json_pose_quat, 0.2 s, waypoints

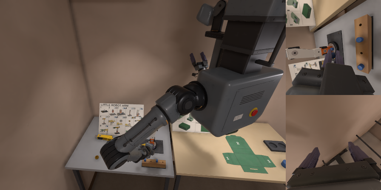R 502 -247 735, 68 0 73, 0 100 0, 94. L 285 223 122, 46 -61 -64, -37 52 -76, 14. Base. Camera -361 591 1017, 79 -35 -50, -40 -92 1
{"right": {"position": [0.502, -0.247, 0.735], "rotation": [0.930, 0.002, 0.366, 0.000], "gripper": 0.094}, "left": {"position": [0.285, 0.223, 0.122], "rotation": [0.139, -0.282, 0.862, -0.398], "gripper": 0.014}, "base": [0.000, 0.000, 0.000]}

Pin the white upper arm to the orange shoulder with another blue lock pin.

{"right": {"position": [0.503, -0.247, 0.736], "rotation": [0.929, 0.000, 0.369, -0.002]}, "left": {"position": [0.295, 0.217, 0.121], "rotation": [0.251, -0.216, 0.826, -0.456], "gripper": 0.000}}
